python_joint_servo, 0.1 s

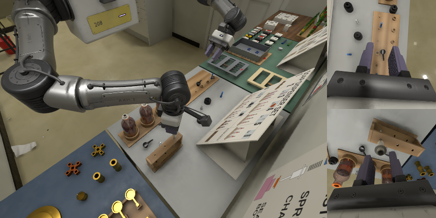R joints 79 26 -88 79 81 -86 24, 600 -124 167, 0 0 -100, 50 -87 0, 31. L joints 58 66 -67 105 117 -65 113, 470 270 206, -5 -70 -71, -100 7 0, 32. Torso joints 378. Base. Camera 789 -329 608, -47 41 -78, 69 73 -3
right.servo_j([1.376, 0.447, -1.529, 1.387, 1.407, -1.500, 0.419])
right.gripper.move(0.031)
left.servo_j([1.014, 1.143, -1.164, 1.830, 2.037, -1.139, 1.972])
left.gripper.move(0.032)
torso.move(0.378)
base.move(0.000, 0.000, 0.000)

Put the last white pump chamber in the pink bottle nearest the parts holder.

right.servo_j([1.374, 0.448, -1.530, 1.388, 1.404, -1.497, 0.419])
